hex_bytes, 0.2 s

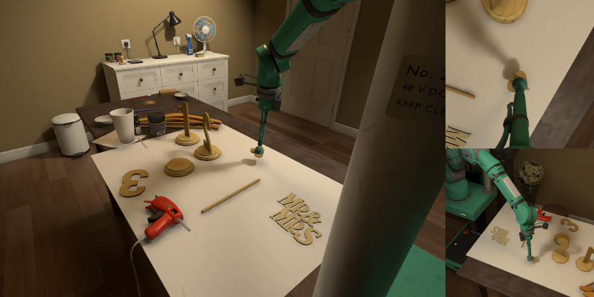R 121 404 731, -4 99 13, 27 -11 95, 0. Camera 447, 0 47 88, 100 0 0

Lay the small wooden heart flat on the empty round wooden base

8B77547346C38DD77FFFF
